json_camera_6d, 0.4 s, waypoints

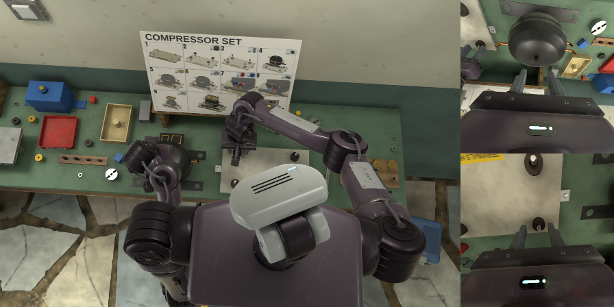R 27 -11 1361, 0 32 95, -100 -6 2, 44. L -212 -11 1195, 3 -9 100, -100 -6 2, 44. Base. Camera 1339, 0 -32 -95
{"right": {"position": [0.027, -0.011, 1.361], "rotation": [-0.059, 0.946, -0.320, -0.998, -0.057, 0.016], "gripper": 0.044}, "left": {"position": [-0.212, -0.011, 1.195], "rotation": [-0.054, 0.994, 0.093, -0.998, -0.056, 0.021], "gripper": 0.044}, "base": [0.000, 0.000, 0.000]}

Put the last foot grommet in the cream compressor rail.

{"right": {"position": [0.075, -0.006, 1.328], "rotation": [-0.059, 0.956, -0.287, -0.998, -0.058, 0.014], "gripper": 0.044}, "left": {"position": [-0.212, -0.011, 1.194], "rotation": [-0.054, 0.994, 0.093, -0.998, -0.057, 0.021], "gripper": 0.044}, "base": [0.000, 0.000, 0.000]}
